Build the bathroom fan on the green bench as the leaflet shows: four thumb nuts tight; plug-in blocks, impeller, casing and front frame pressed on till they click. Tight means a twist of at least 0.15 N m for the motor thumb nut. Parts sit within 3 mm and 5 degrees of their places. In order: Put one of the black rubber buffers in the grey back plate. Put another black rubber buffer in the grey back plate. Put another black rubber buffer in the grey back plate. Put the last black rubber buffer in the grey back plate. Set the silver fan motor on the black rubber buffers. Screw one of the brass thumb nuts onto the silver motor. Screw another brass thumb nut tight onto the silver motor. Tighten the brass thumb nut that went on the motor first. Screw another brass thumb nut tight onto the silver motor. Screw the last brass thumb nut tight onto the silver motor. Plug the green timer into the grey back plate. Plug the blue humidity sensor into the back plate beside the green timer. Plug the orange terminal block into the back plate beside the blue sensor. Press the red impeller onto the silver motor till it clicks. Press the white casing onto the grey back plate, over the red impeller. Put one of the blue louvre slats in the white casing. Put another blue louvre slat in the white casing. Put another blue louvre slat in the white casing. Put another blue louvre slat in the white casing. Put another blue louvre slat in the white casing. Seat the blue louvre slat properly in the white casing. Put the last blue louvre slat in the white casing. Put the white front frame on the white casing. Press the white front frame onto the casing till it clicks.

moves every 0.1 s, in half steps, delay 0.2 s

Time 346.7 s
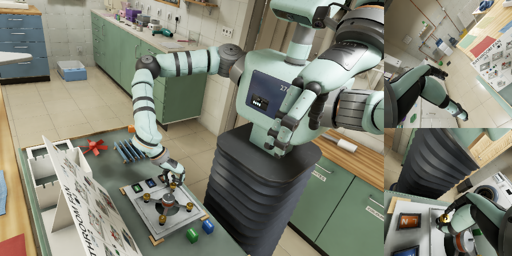C530 R500650411500600500600500502014t513520605i513558606m505537560e467571473 L532534316500600499576501565081t513510603i518411604m503410605e616525329

R501498503501452503500
R498498504501480503500
R498498504
hold
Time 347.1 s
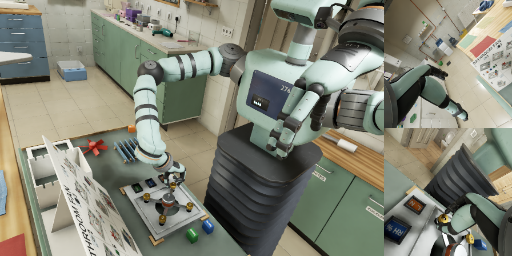C530 R501650411500600500590500545015t513520605i513559606m505536562e471572461 L533534315500600499576501565081t513510603i518411604m503410605e616525329

Rt500502500i500498500
R502496501500502500500t500506500i500494500
R502496501500504500500i500494500
R500498500500510500500t499505500i500495500
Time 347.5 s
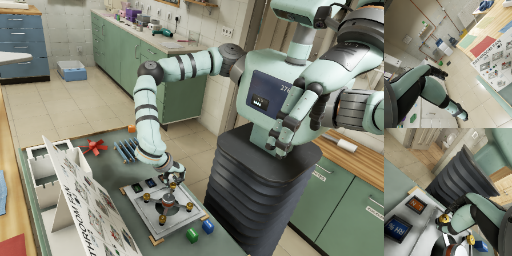C530 R500650411500600500589500546014t513520605i513558606m505536562e471572460 L533534316500600499576501565081t513510603i518411604m503410605e616525329

R501498503500520500500t500507498i501492498
R501498503499542502500t501518493i503481492m500500498
R500498500499570502500t503525489i505476488m500500497
R498496499498584499500t503523491i504479490e482494562
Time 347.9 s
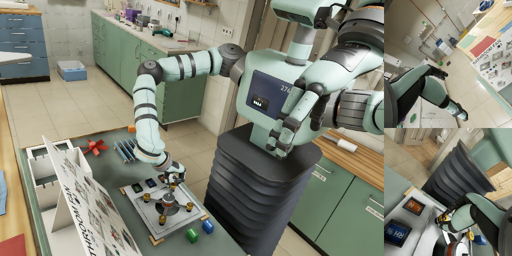C530 R500650411500600500594500535008t513524605i513553606m505536562e470572462 L533534316500600499576501565081t513510603i518411604m503410605e616525329

R498496499498588499500t504527488i505474487m500500497
R497496501498584499500t504532484i507469483
R497496501498578499500t504531485i506469483m500500497e490478548
R497496501500570500500t504529486i506470484
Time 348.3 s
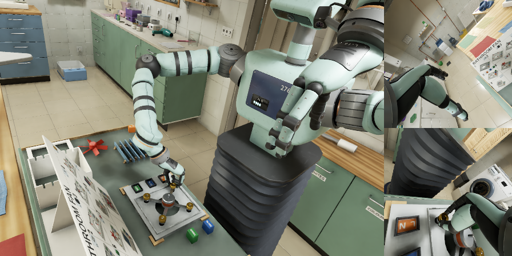C530 R500650410499600501598501481006t513526604i513552605m505537559e467571474 L533534316500600499576501565081t513510603i518411604m503410605e616525329

R497496503500564500500t503528487i505472486m500500497
R497496503497554501500t503525489i505474488
R497498503497544501500t502522490i504476489m500500498e499450487
R497498503500538500500t502521492i504478490m500501498e502448470
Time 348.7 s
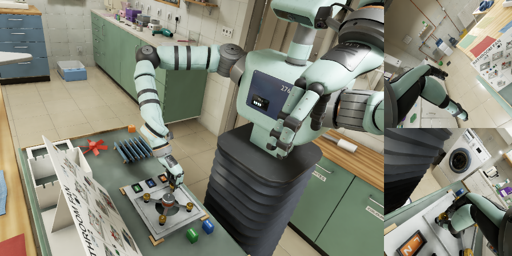C530 R500650410500600501571501430006t514527604i513553605m505537555e465565482 L533534316500600499576501565081t513510603i518411604m503410605e616525329

R500498504500540500500t501519493i503479491e499494506
R502498505500546500500
R498496505500554500500t501518493
R495498507499558502500t502520492
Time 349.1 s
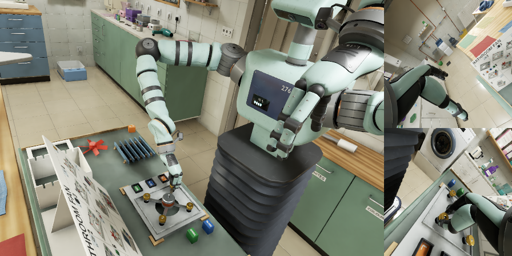C530 R500650410500600501546500411007t514526604i513553605m505538553e465558480 L533534315500600500576501565081t513510603i518411604m503410605e616525329

R498498505498560504500t503523490i504475488
R498496505499560502500t504528487i505469484
R498498505499560502500t504530485i506466481
R498498505499560502500i507467481
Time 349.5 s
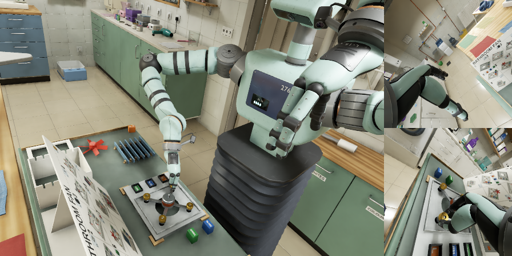C530 R500650411500600501504501400006t513527603i513554605m505538553e467575494 L533534316500600499576501565081t513510603i518411604m503410605e617525329

R498496505499560502500t502529485i506469483
R499496506499562502500t502527487i506470485e518550484
R499498506501568503500t501526488i505472486
R499498506501574503500t501524489i505473487
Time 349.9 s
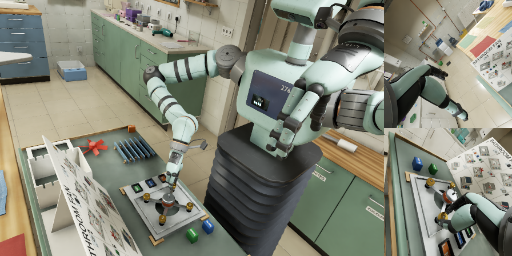C530 R500650411501600500460500408006t515527604i513553605m505538553e470587495 L533534316500600499576501565081t513510603i518411604m503410605e616525329

R502496505501580503500t500522491i505475489e541572457
R503498503501584503500t499521491i504476489
R503498503501570503500t499520492i505477490
R503496503499536502500t499520492i504478491
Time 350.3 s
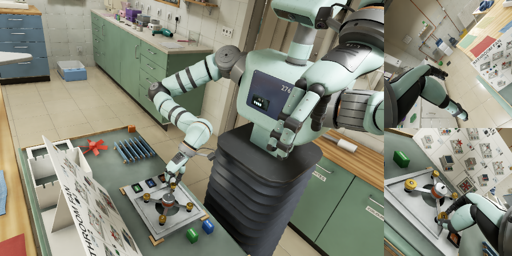C530 R500650411501600500416500445006t516527604i513553605m505538553e477601489 L533534315500600499576501565081t513510603i518411604m503410605e616525329

R501496503499510502500i504478490
hold
Rt500523491i504475489
R501498503500496500500t500513496i500485495
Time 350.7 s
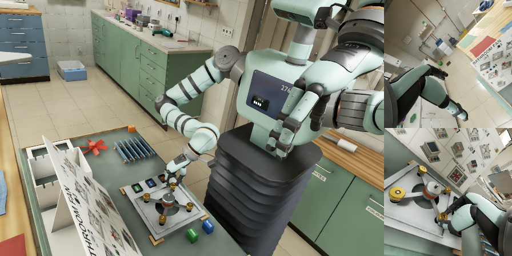C530 R500650411500600500406500467007t514526604i515553605m505538553e485611484 L533534316500600499576501565081t513510603i518411604m503410605e616525329

R502498501500488500500t500501500i499499500
R501498503502468501500t501499500i501501500e466462509
R501498503501436498500t501499500i501502500
R501498503501412498500t501498500i501501500
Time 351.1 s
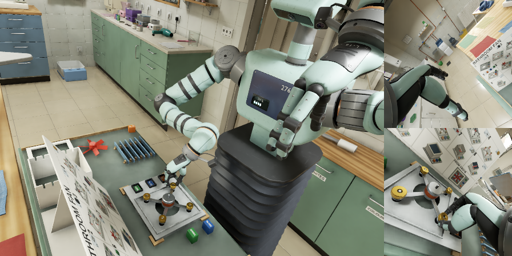C530 R500650411500600500407499463008t513525604i513553605m505538553e484610484 L533534315500600499576501565081t513510603i518411604m503410605e616525329

R501496503501402498500t500498500i501502500e449406547
R501496503501400498500t499497500
R502496501499400497500t500498500
R504496502499400497500e470410509
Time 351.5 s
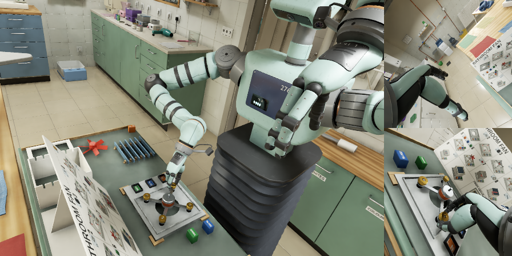C530 R500650411499600501450501413012t515523604i515557606m505538553e473594491 L533534316500600499576501565081t513510603i518411604m503410605e616525329

R503496503500398496500
R499496502500414496500
R498494499497442497500
R501494498499460497500e494430443
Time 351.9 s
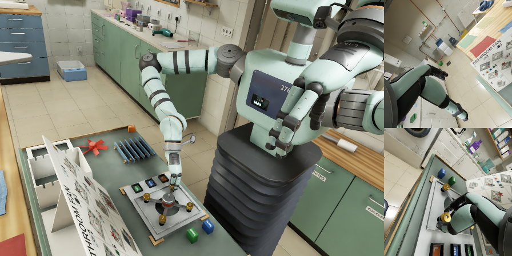C530 R501650411499600501522501403014t515521604i515558606m505538553e466574493 L533534316500600499576501565081t513510603i518411604m503410605e616525329

R506496501501466498500e502420422
R499496502501470503500t499499500i499499500m500499502e507428424
R496496500501472503500i499500500m500500505e502488481
R500498500502462501500i499500500m500500505
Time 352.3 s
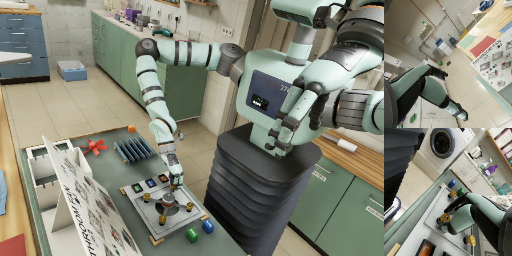C530 R501650411500600500551500414014t515521604i515558605m505538553e465558480 L533534316500600499576501565081t513510603i518411604m503410605e616525329

R505496504501434498500t499499500i499500500m500500504
R504496506499410497500m500499503
R503496503499402497500
R503498499501402498500m500500502e514528438
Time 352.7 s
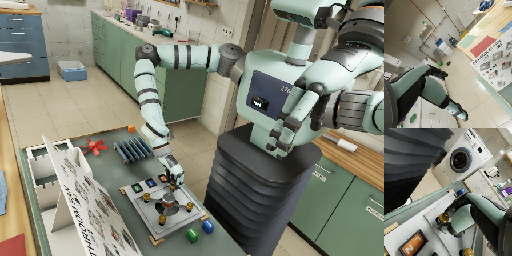C530 R500650411498600501575502434015t514521604i514558606m505537558e465563481 L533534316500600499576501565081t513510603i518411604m503410605e616525329

R503498499502402501500m500500502
R503496499502406501500
R502498501502420501500m500500502
R501498503501438503500e517498446
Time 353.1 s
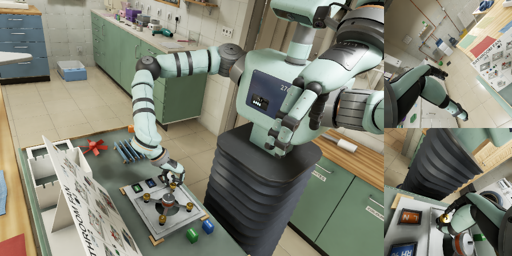C530 R500650411500600500599500511015t513520604i513558606m505536561e468571471 L533534316500600499576501565081t513510603i518411604m503410605e616525329

R501498503501466503500
hold
hold
hold
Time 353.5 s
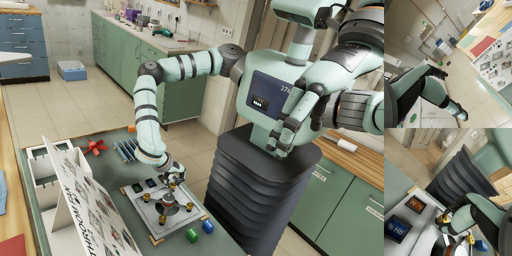C530 R500650411500600500589500546015t513520604i513558606m505536562e471572460 L533534316500600499576501565081t513510603i518411604m503410605e616525329

R501496503500502500500t499503501i499495500
R502496501500506500500t500504501i500494500
R502498501500514500500t500505500
R499498502500524500500t500505499i501494499
R499498502499550502500t501517495i502483494m500500498
